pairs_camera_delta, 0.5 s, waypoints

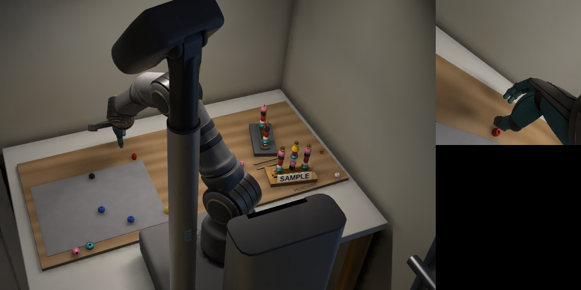R -278 -19 1623, -4 75 67, -11 -66 74, 37, tips 13 15 104, 20 64 105, 6 64 105. Base. Camera 1160, 5 -74 -67

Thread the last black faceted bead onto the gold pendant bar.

position x=-111 y=+20 z=+6 rotation rx=+1.0 ry=-13.5 rz=-11.5 grip=+1 thumb thumb_x=+0 thumb_y=+0 thumb_z=+0 index index_x=+0 index_y=-1 index_z=+0 middle middle_x=+0 middle_y=-1 middle_z=+0 | base forward=+1 left=+0 turn_left=+0.0
